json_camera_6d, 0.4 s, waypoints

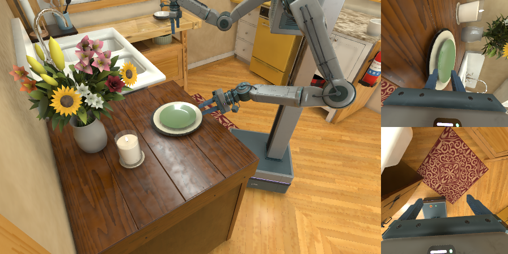R -102 -679 1544, 1 73 69, 22 -67 71, 110. L 59 -84 1066, -89 36 26, -45 -69 -57, 32. Camera 1646, -1 -73 -68
{"right": {"position": [-0.102, -0.679, 1.544], "rotation": [-0.977, -0.143, 0.161, 0.215, -0.671, 0.709], "gripper": 0.110}, "left": {"position": [0.059, -0.084, 1.066], "rotation": [0.030, 0.629, -0.777, -0.446, -0.687, -0.574], "gripper": 0.032}}

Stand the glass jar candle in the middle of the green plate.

{"right": {"position": [-0.104, -0.678, 1.544], "rotation": [-0.977, -0.143, 0.161, 0.215, -0.671, 0.710], "gripper": 0.110}, "left": {"position": [0.015, -0.083, 1.012], "rotation": [-0.055, 0.323, -0.945, -0.525, -0.814, -0.248], "gripper": 0.074}}
